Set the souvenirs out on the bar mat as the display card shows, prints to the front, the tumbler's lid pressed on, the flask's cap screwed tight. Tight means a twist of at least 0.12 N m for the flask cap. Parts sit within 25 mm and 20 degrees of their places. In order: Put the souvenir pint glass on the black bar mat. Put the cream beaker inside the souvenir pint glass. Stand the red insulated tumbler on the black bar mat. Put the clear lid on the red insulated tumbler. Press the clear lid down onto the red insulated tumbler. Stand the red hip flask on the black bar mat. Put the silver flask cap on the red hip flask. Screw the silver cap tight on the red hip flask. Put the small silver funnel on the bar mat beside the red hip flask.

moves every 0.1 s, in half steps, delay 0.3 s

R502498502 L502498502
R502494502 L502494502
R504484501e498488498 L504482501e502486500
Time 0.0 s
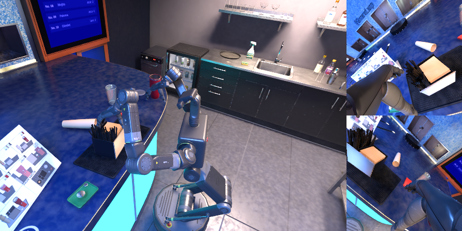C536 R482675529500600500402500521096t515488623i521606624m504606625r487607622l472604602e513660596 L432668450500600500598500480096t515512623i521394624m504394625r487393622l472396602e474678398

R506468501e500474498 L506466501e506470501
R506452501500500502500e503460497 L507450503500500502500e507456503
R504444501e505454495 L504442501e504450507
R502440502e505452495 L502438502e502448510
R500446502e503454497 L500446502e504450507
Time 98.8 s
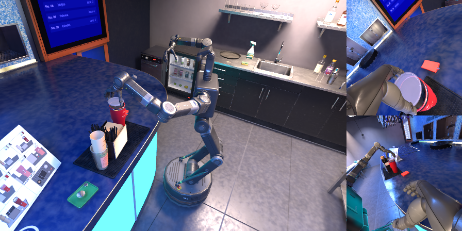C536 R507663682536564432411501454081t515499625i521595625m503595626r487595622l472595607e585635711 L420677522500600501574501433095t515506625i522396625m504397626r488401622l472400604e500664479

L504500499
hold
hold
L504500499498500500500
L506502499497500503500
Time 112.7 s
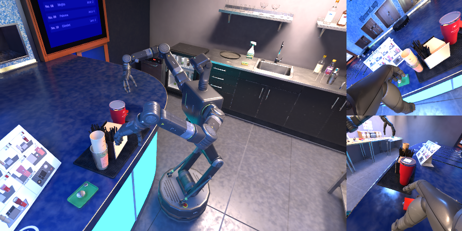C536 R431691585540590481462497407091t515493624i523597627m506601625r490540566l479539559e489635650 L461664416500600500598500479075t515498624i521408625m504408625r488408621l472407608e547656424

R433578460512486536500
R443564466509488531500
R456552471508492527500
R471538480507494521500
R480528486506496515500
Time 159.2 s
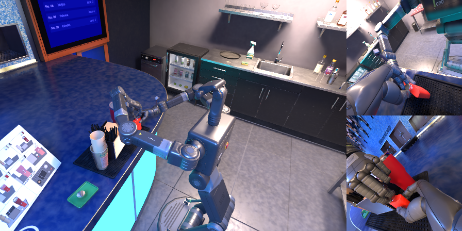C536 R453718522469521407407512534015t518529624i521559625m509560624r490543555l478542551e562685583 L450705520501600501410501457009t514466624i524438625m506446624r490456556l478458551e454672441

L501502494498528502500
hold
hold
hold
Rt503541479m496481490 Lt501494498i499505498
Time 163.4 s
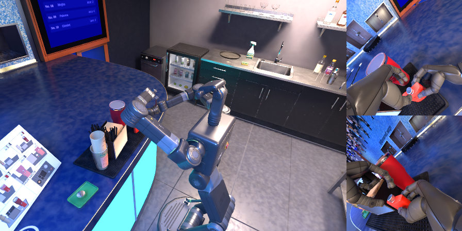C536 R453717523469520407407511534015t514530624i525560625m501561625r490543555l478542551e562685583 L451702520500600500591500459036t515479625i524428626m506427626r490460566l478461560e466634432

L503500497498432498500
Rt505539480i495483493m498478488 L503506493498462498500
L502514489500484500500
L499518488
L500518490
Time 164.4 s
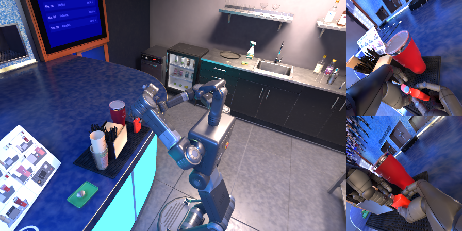C536 R453717523469520407407512534015t516531624i526560625m505562626r490543555l478542551e562685583 L451705519500600500591500541036t515479625i524428626m506427626r490460566l478461560e473638452

L502498498t500494500i500507500m500506500
Lt500488500i500512500m500512500
Ri495482493m500479489 Lt500488500i500512500m500512500
Lt501490497i499506498m500505498r500500499l501500499
Lt502478491i499508496m500507495r500500497l501500497
Ri497481492m504480490 Lt502475489i498509495m500507495
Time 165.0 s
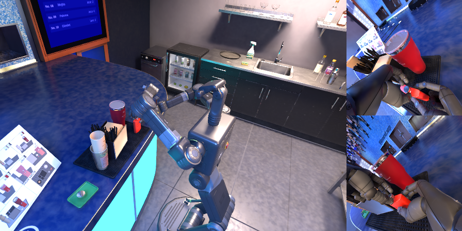C536 R453717523469520407407512534015t516531624i525560625m505562626r490543555l478542551e562685583 L451706519500600500591500541022t515472625i524436626m506435626r490460566l478461560e473638452

Lt503471487i498514494m500510495r500500497l501500497
Rt504538481 Lt504469485i497517493m499512494r500500497l501500497
Rm497479489 Lt504469485i497518493
Lt504466483i497520492m499515493r500500497l500500498
Lr500500497l500500498
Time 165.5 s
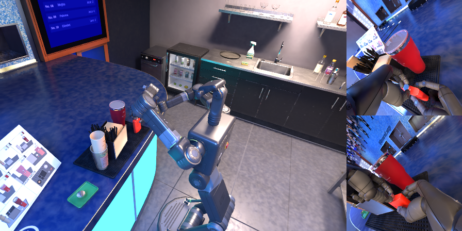C536 R453718523469520407407512534015t518531624i526561626m509562625r490543555l478542551e562685583 L452706519500600500591500541011t516466623i524439624m506440623r490460562l479461557e473638452

L497498495500502500500i497520492l500500498
L497500495500514500500t505467484i496519492m501512494r500499498l500499498
L499500494500530500500t505469486i496517493m502510495
L499500494500552500500t505471487i496515494m502509496l500499499
L499500494500568500500t505474489i495514495m501508496r499499499l500499499
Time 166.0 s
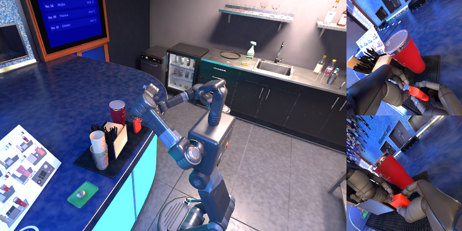C536 R453718523469520407407512534015t518531624i526561626m510561625r490543555l478542551e562685583 L452706519500600500592500540009t514466623i525440624m504443622r491460558l479461553e473638452

L499500494502578500500t504478491i495513495m500507496e468494433
Rm495478488 L501500494502582500500t503482494i496511496m500505498l500499499
L501502494502582502500i497512495m500504498r500499499
L501502496500580502500i498513495
Rm500479489 L501502496500580500500t501480493i498514495m500505498r500498499e468522433
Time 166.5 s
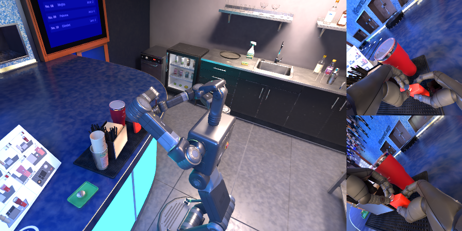C536 R453718523469521407407512534015t518531624i526561626m510561625r490543555l478542551e562685583 L451706519501600500600499494010t516466623i524439625m506442623r490459557l478459552e468637442

L501502496500582500500t501478491i498516494m500506497
L503502495502582500500t501476490m500508496
L503502493502580500500
L503502495500582500500t502476490i496516494e471546453
L501502496500582500500
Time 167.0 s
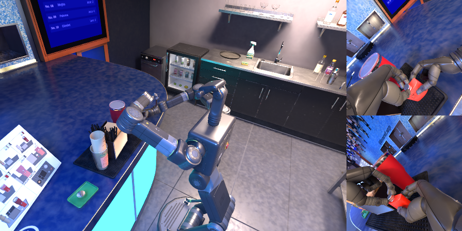C536 R453718523469520407407512534015t517531624i526560625m509561625r490543555l478542551e562685583 L452706518500600500575500434010t516466623i525439625m506442623r490457556l478458551e460640426

L501504496500582500500
L501504496502580500500
L503504493500582500500t502478491
L503504493500580498500e485558516
L503504495500568498500
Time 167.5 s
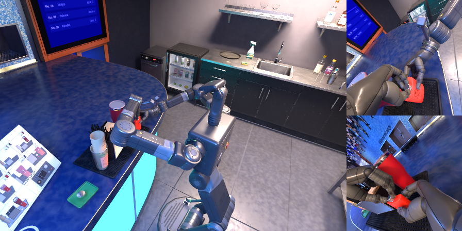C536 R454718523469520407407512534015t516530624i526560625m510561625r490543555l478542551e562685583 L452706518500600500519500402010t516465623i524438625m506442623r490457556l478458551e453651416

Rt505539481m495479489 L501504496500550498500
L503504495500530500500
hold
hold
Rt506540480i495483493 Lt500479491m500507496
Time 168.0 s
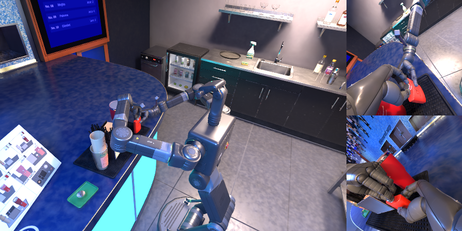C536 R454718522469520407407512533015t516530624i526559625m510561625r490543555l478542551e562685583 L451706518500600501467501405010t517465623i524438625m506443623r490457556l478458551e450663419

hold
L501502496498504500500
L501502496498510500500
L503502495498520500500
Rm495478488 L503502497498528500500t499478492i497518493
L503502497498534500500
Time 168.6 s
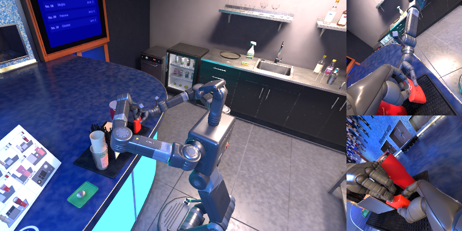C536 R454718522469520407407512533015t516530624i524559625m510561625r490543555l478542551e562685583 L451706518500600501464501407010t517465623i524438625m506443623r490457556l478458551e450664420

L505502497498536500500
Rt508540480m499480490 L505502497500534498500
L503502497500528498500t498480492i497517494m500506497
Rm502482491 L503502495500520500500
Lt498482493i496515494m500504498e502496508
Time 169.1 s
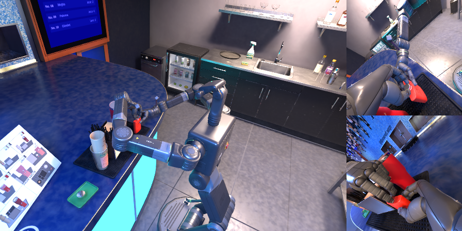C536 R453717522469520407406512533015t515530624i523559625m505561625r490543555l478542551e562685583 L451706519500600501448501415010t517465624i524438625m506443623r490457556l478458551e450667425

L505502495498504500500t498483494i496516494m500503498
Rt506541479m499481490 Lt498484494i496516494
hold
Lt498483493
L503502495498510500500
